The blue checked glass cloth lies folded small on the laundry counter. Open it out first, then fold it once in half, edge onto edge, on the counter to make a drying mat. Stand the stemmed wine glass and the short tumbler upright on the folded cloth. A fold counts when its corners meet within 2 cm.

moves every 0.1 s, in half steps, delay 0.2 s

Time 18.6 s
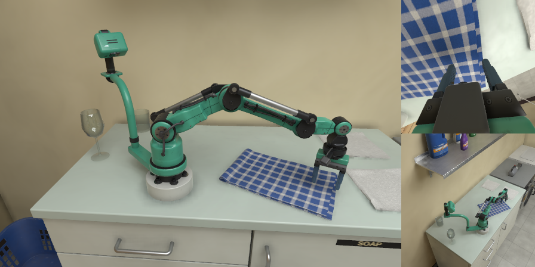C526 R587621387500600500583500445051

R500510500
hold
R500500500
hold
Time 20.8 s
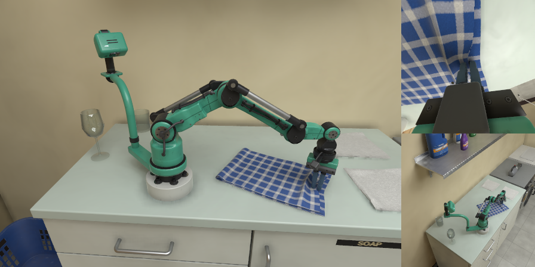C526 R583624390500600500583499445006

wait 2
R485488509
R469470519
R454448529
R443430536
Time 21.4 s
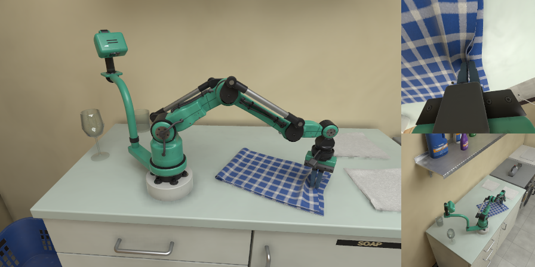C526 R580621392501600500584499445003

R436420541
R434416542
R434416542
R434418542
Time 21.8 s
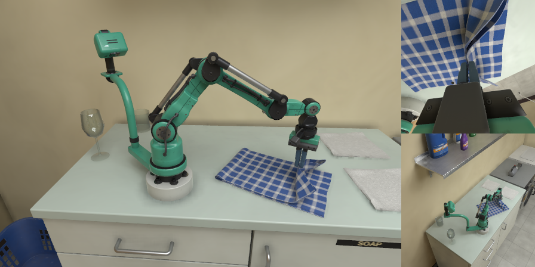C526 R567605400501600500583499445003

R435420540
R435418540
R435418540
R434418542
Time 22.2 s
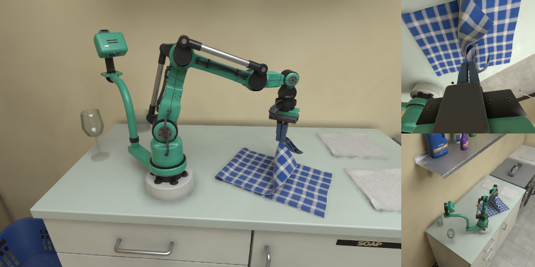C526 R552585411501600499583499445003

R436418541
R436420541
R429424544
R423434549
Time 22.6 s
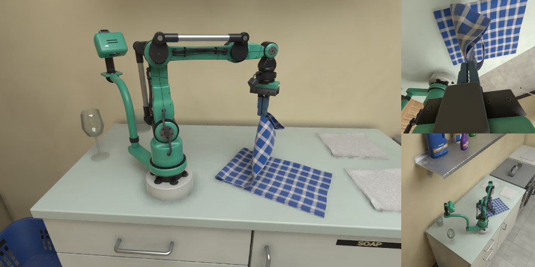C526 R540570418501600499584499445003

R418460552
R412490555
R412524555
R419550553
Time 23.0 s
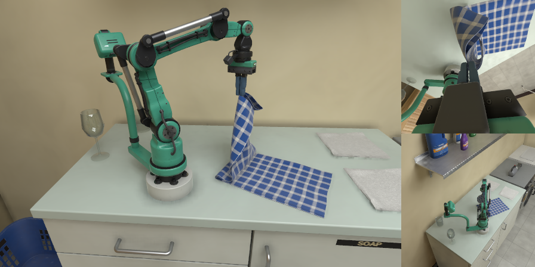C526 R521561431501600499584499445003

R425570550
R431576545
R431580545
R431580545
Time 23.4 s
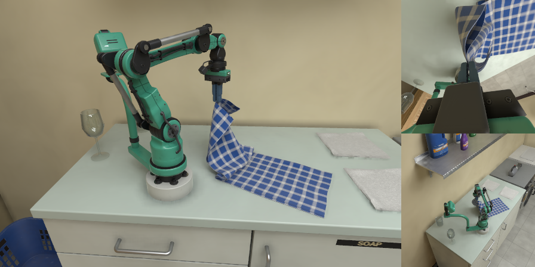C526 R505576441501600499584499445003

R429582544
R432580543
R432582543
R432580543
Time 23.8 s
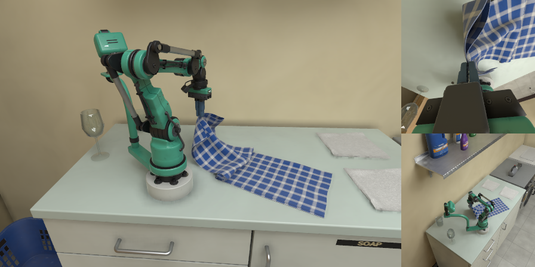C526 R492590450501600499584499445003

R431580545
R435576543
R439570538
R447562534
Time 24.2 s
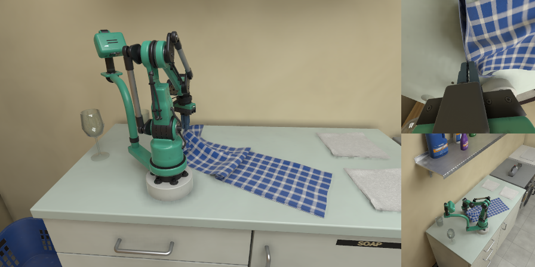C526 R479607459501600499584499445003

R454552529
R458546528
R463540524
R468532521
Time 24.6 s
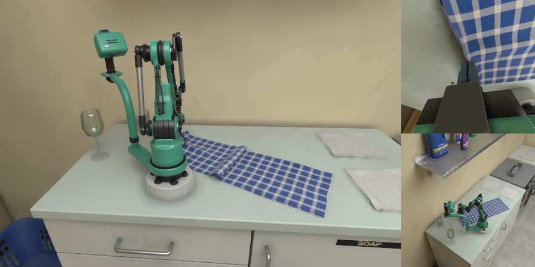C526 R468620466501600500583499445003

R480518512
hold
hold
R500504500
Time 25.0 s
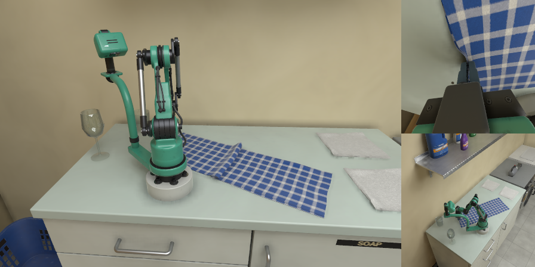C526 R464622469501600500584499445003

hold
hold
hold
hold
hold
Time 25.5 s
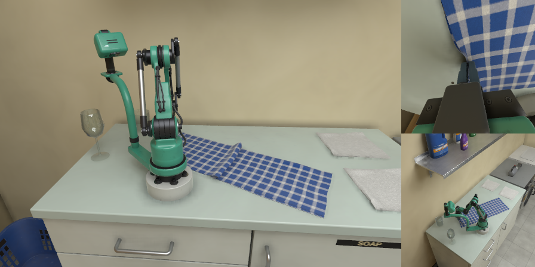C526 R464623469501600500584499445003

hold
hold
hold
hold
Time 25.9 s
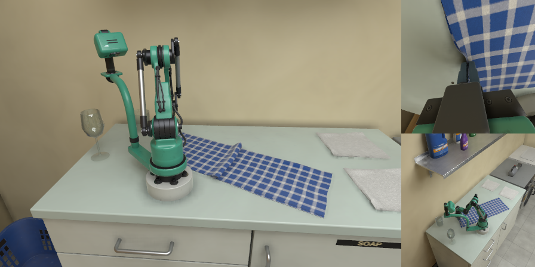C526 R464623469501600500584499445003

hold
hold
hold
hold
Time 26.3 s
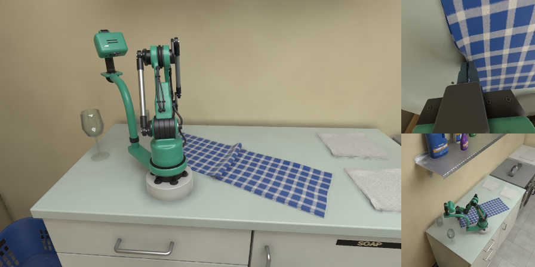C526 R464623469501600500584499445003

R495506503500500500508
R488508508500500500538
R480508512
R475508516502500501540
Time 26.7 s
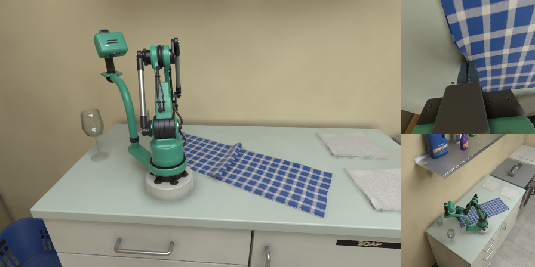C526 R463623469501600500583499445003

R469504519502500501526
R463500524
R459498526
R455498528
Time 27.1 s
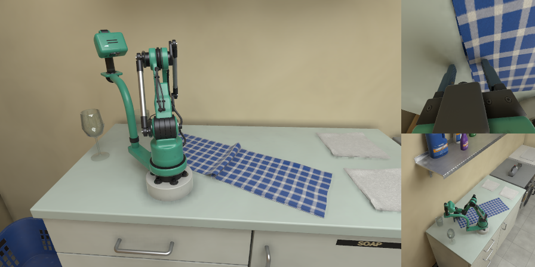C526 R458624473500600500583500445050

R454496529
R460486524
R485458509
R516432492500502500500
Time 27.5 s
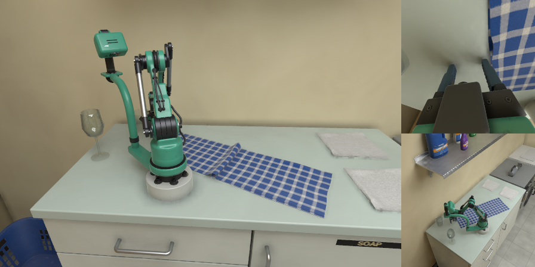C526 R448623480500600500584500445050

R543436481499516502500
R560458473498528503500
R572476468498536503500
R576484466499538502500
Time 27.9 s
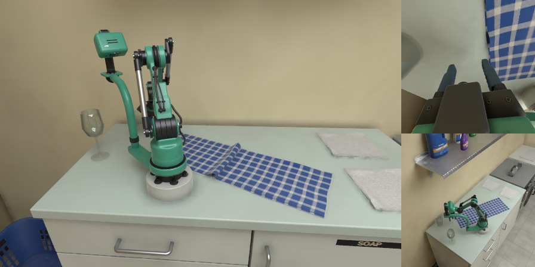C526 R453612477500600499579500439050

R579486465499538502500
R580488464498540503500
R577488464498538503500
R576490463499538502500
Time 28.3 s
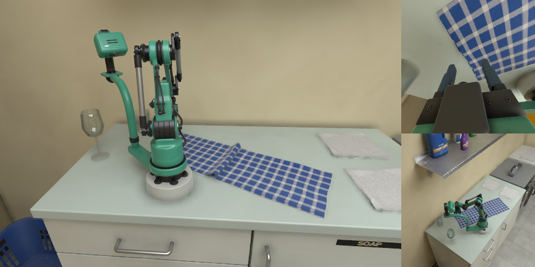C526 R469608469497600499560501420050

R571492459497538500500
R569492455496538502500
R568494450498538503500
R569496442499540504497
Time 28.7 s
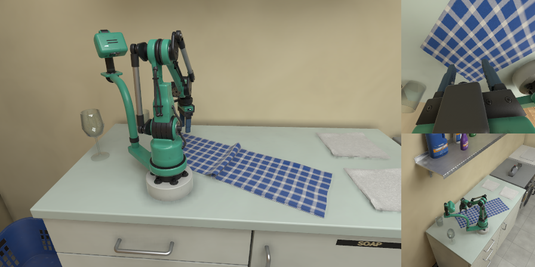C526 R484606461494600499535501406050

R564498436499538504500
R566500427499538504500
R560504422501538506500
R557506415501540506500
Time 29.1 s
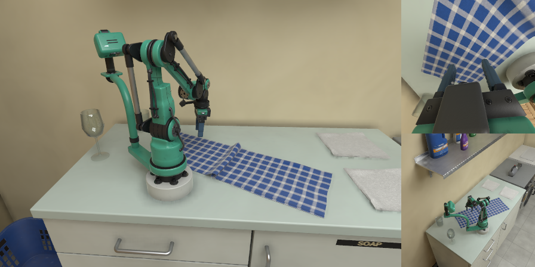C526 R500605446490599501504501400047

R554506410501538506500
R553508412501538506500
R552508409501538506500
R551508410499538504496
